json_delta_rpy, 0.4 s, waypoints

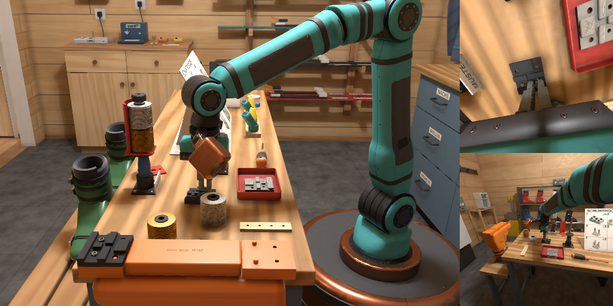R 510 -436 841, 0 0 -100, -28 96 0, 8. Camera 1338 -55 1292, -87 -33 -37, -36 93 1

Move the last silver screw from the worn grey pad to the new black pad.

{"arm": {"position": {"x": -0.9, "y": 3.3, "z": -2.5}, "rotation": {"roll": -0.1, "pitch": -0.1, "yaw": 0.0}, "grip": 0.05}}
